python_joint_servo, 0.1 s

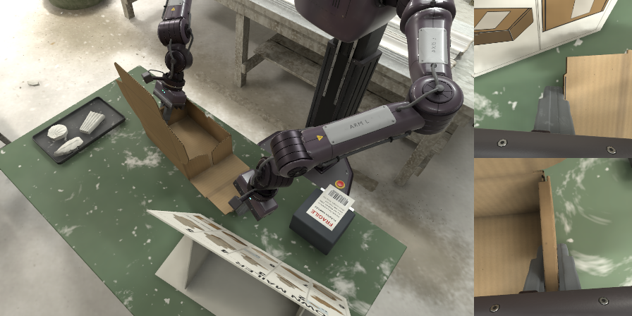R joints 69 44 -95 89 -40 -27 124, 600 -164 845, 50 13 -86, 0 -99 -15, 9. L joints 74 45 -89 71 -60 0 111, 607 245 871, 21 -24 -95, -8 -97 23, 0. Torso joints 770. Base. Camera 904 566 1690, -39 -45 -80, -78 62 3
right.servo_j([1.208, 0.764, -1.657, 1.555, -0.691, -0.470, 2.171])
right.gripper.move(0.009)
left.servo_j([1.292, 0.780, -1.545, 1.244, -1.048, 0.000, 1.940])
left.gripper.move(0.000)
torso.move(0.770)
base.move(0.000, 0.000, 0.000)

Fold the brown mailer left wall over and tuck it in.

right.servo_j([1.201, 0.754, -1.669, 1.554, -0.673, -0.501, 2.162])
right.gripper.move(0.000)
left.servo_j([1.334, 0.798, -1.507, 1.312, -1.113, -0.006, 1.982])
left.gripper.move(0.028)
